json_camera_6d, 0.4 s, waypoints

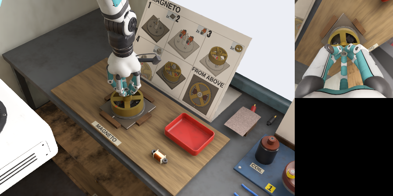R -69 -30 1033, 1 71 71, -81 42 -41, 16, tips 0 -16 147, 15 -5 147, 10 13 147, -9 13 148, -15 -5 147. Camera 817, -1 -70 -71
{"arm": {"position": [-0.069, -0.030, 1.033], "rotation": [0.582, 0.569, -0.581, -0.813, 0.418, -0.405], "gripper": 0.016, "thumb": [0.000, -0.016, 0.147], "index": [0.015, -0.005, 0.147], "middle": [0.010, 0.013, 0.147], "ring": [-0.009, 0.013, 0.148], "little": [-0.015, -0.005, 0.147]}}

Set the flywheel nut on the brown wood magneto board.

{"arm": {"position": [-0.070, -0.032, 1.029], "rotation": [0.582, 0.570, -0.580, -0.813, 0.418, -0.405], "gripper": 0.001, "thumb": [0.000, -0.009, 0.144], "index": [0.008, -0.004, 0.144], "middle": [0.004, 0.008, 0.142], "ring": [-0.004, 0.004, 0.142], "little": [-0.007, -0.001, 0.142]}}
